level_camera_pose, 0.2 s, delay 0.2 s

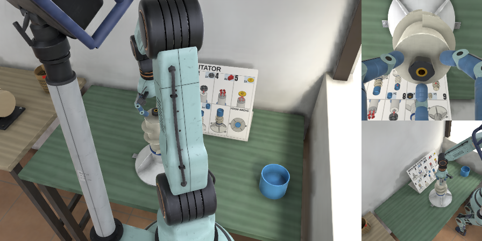R -132 692 777, 0 100 1, -70 0 72, 52, tips 0 -34 146, 30 17 147, -30 17 146. Base. Camera 976, -5 69 72, 100 7 0
R467673444500600501430500572052t500500500i500500500m500500500 B500500500

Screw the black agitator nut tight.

R467673444500600500401500487053t500499500i501500500
